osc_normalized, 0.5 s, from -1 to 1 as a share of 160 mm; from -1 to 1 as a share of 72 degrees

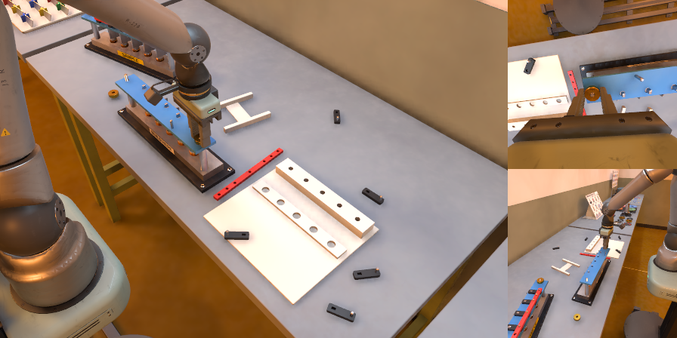R 416 54 133, 0 0 -100, 6 100 0, 28. Camera 24 -569 782, 46 52 -72, 75 -66 -1

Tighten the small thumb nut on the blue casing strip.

[-0.002, 0.001, 0.000, 0.006, 0.000, -0.002, 0.21]
